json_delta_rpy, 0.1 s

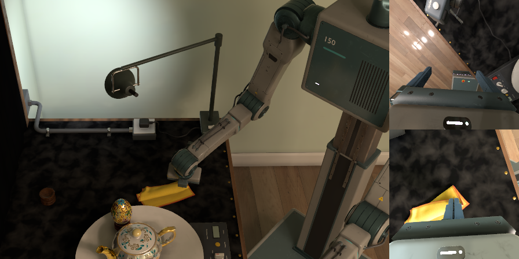R 368 -392 53, -31 -24 -92, -55 83 -3, 1. L 724 240 236, 0 0 -100, 0 -100 0, 110. Camera 1374 432 1543, -57 -45 -69, -66 75 6

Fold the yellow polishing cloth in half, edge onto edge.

{"right": {"position": {"x": -0.3, "y": 0.8, "z": -1.5}, "rotation": {"roll": 0.8, "pitch": -1.1, "yaw": -3.7}, "grip": 0.03}}
